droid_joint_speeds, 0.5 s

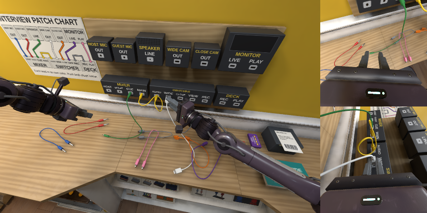R joints 27 48 -52 108 8 -5 140, 606 -63 235, 79 62 0, 0 0 100, 11. L joints 80 77 -75 108 -61 1 87, 550 294 227, 47 -33 -82, -57 -82 0, 28. Torso joints 743. Base. Head -2 44. Camera 137 -2 658, 72 -3 -70, -4 -100 0

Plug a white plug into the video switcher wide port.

[0.01, -0.01, 0.00, -0.03, -0.02, 0.02, 0.01, 1.00, 0.00, -0.01, 0.00, -0.01, 0.00, 0.00, 0.00, 0.74, 0.000, 0.000, 0.000, 0.000, 0.00, 0.00]
